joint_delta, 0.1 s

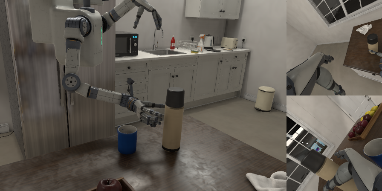R joints 1 27 -20 84 108 58 16, 510 -366 161, 100 -9 0, -9 -100 0, 96, tips 15 -12 123, 21 106 124, 4 106 125, -13 107 122, -28 104 102. L joints 128 9 -84 98 -88 96 -91, 378 -65 478, 0 0 -100, -100 0 0, 96, tips 15 12 123, 21 -106 124, 4 -106 125, -13 -107 122, -28 -104 102. Torso joints 766. Camera 585 -1290 539, -16 93 -32, 98 18 4

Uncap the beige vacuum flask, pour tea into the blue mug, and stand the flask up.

R502499500498501499500500t500500500i500500500r500500500
